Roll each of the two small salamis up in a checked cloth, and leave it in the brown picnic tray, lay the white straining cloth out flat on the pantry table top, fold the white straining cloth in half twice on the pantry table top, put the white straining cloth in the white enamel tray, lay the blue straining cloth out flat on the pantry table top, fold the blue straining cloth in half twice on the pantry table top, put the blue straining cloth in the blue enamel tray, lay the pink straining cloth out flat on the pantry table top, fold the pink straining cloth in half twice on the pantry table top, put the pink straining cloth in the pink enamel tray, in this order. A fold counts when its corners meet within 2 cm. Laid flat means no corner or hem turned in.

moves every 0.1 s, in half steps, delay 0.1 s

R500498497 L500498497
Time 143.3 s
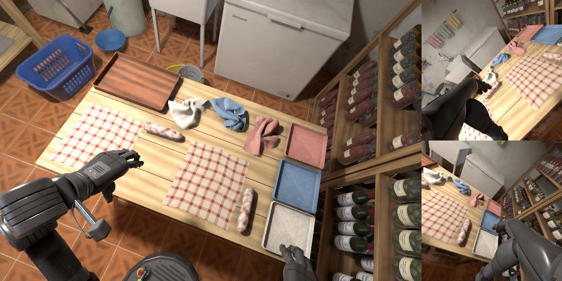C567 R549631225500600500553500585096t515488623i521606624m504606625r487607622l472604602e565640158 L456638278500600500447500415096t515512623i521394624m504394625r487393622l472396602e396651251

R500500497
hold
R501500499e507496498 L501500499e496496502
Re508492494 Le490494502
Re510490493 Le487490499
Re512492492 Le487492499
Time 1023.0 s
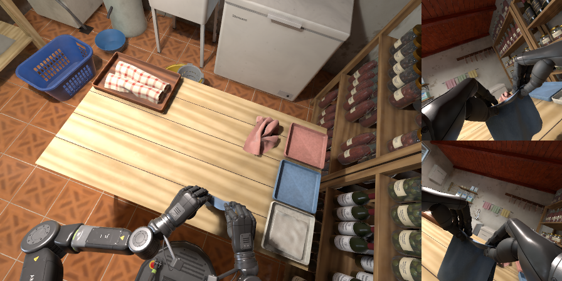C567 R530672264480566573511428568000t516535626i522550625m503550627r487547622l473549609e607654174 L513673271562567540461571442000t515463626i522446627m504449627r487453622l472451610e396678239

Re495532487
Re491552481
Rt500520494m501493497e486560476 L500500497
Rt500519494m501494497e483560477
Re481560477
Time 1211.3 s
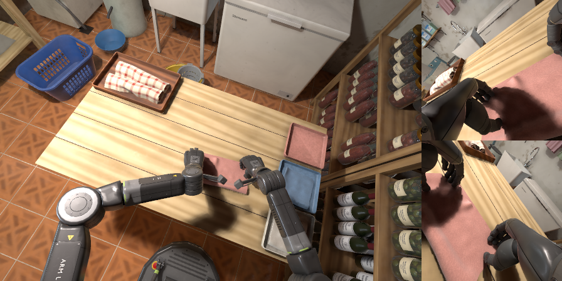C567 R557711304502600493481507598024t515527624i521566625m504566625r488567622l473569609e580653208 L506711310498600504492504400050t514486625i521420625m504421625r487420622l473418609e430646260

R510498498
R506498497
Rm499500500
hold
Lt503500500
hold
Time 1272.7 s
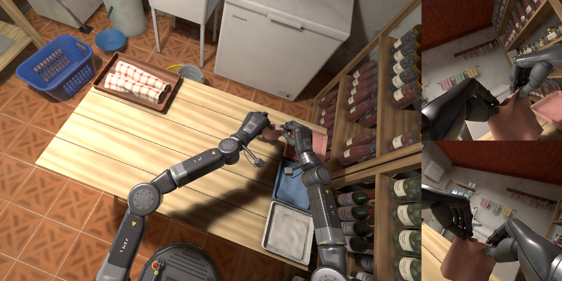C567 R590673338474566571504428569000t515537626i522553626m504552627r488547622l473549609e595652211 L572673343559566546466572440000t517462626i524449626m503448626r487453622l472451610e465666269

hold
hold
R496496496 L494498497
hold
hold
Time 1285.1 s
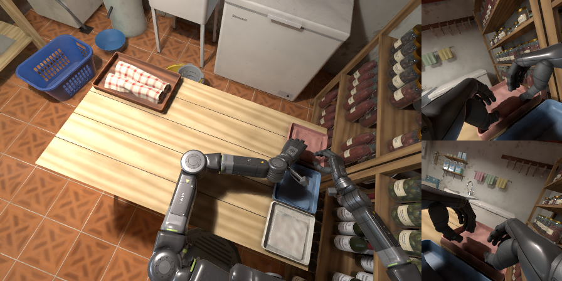C567 R637702317473580553518450585020t515529624i521564625m504565625r487565622l472567609e653653196 L619702323555581520454549426020t515470624i521436625m504436625r487435622l472433609e502685301

R494452497501500499500e485456502 L494454497e509510476
R496446496e482448505 L496446496501500499500e510498471
R499440499e476438505 L497440497e512490470
R497444500e476440508 L497444500e512482473
R497452500e480448506 L497454500e510478474
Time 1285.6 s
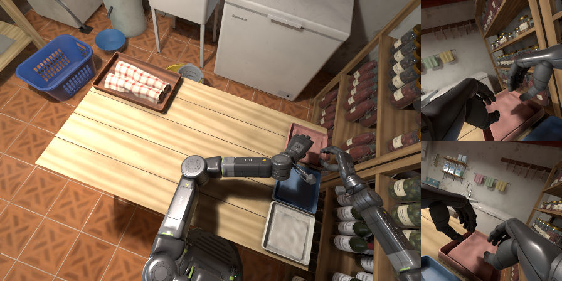C567 R636689316473580553517450585020t515529624i521564625m504565625r487565622l472567609e649641196 L618689323555581521454550427020t515470624i521436625m504436625r487435622l472433609e503685296

R499456499e483454506 L497458500e509474476
R499456499e485454505 L499454499e509470476
R499454499e485456505 L499456499e508470477
R496458499e486458506 L497456500e508468477
R497456500e485456508 L497456500e509468478
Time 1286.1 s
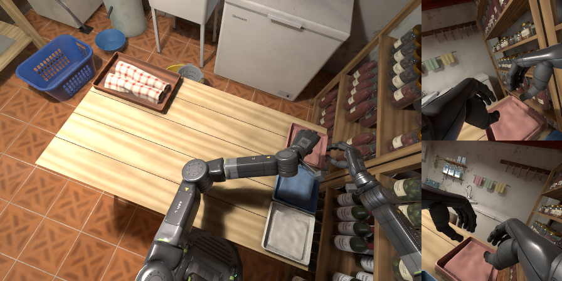C567 R636678316473580553517450585020t515529624i521564625m504565625r487565622l472567609e645628197 L619678323555581521454550427020t515470624i521436625m504436625r487435622l472433609e505678290

R497458500e486458506 L497458500e509468478
R497454500e486456506 L497456500e509468478
R497456500e486458506 L497456500e511466480
R497456500500500500500e489458506 L499456499500500500500e511468480
R497460500e489462506 L497458500e511470480
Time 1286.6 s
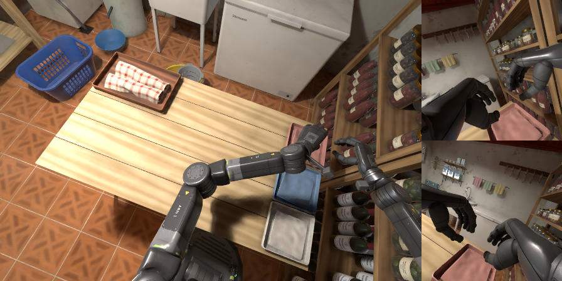C567 R637667317473580553517450585020t515529624i521564625m504565625r487565622l472567609e642616197 L619667323555581521454550426020t515470624i521436625m504436625r487435622l472433609e507670284

R499458499e490462505 L497458500e512472478
R499460499e493462505 L497460500e513474477
R499468499e496470504 L497468500e512476475
R497478500e497482506 L499480499499500501500e513488477
Re499494504 Le513502482
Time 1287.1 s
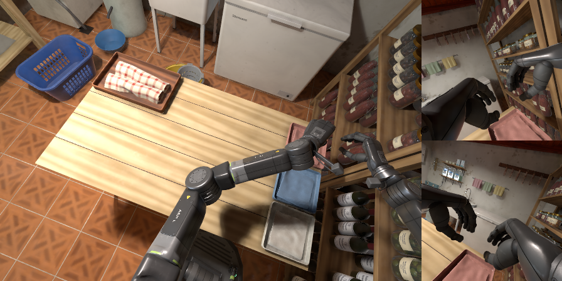C567 R637658317473580553517450585020t515529624i521564625m504565625r487565622l472567609e640607198 L619658324555581520454550426020t515470624i521436625m504436625r487435622l472433609e509663279

hold
R497494500500500500500
hold
hold
hold
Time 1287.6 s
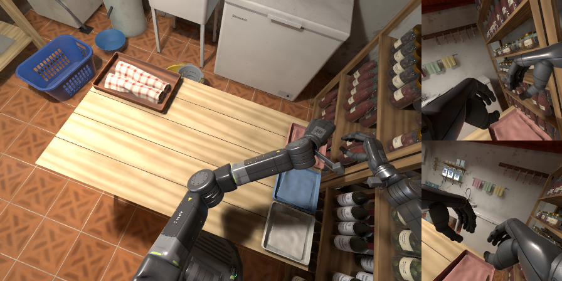C567 R637658317473581553517450585020t515529624i521564625m504565625r487565622l472567609e640605198 L619658324554582520454549426020t515470624i521436625m504436625r487435622l472433609e511663277

B497501501
B488506504
B476512509
B463518514
B453523518
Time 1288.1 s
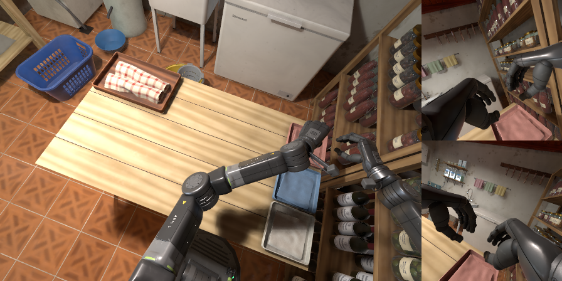C567 R629659315471581552516451585020t515529624i521564625m504565625r487565622l472567609e635605196 L611659322553582521455548425020t515470624i521436625m504436625r487435622l472433609e505663273

B447526520
B445527521
B446526520
R506506503 B450524519
B458520516
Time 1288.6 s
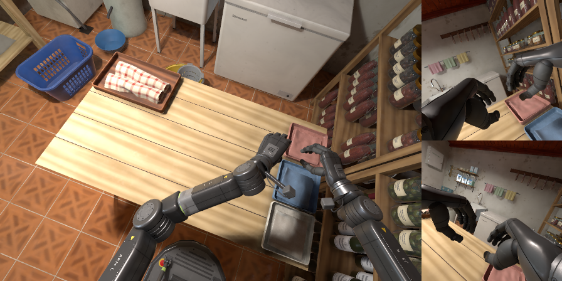C567 R593657303468581550509450586020t515529624i521564625m504565625r487565622l472567609e610605186 L574658308552582525461549422020t515470624i521436625m504436625r487435622l472433609e474663253

B468515512
B481509507
hold
hold
hold
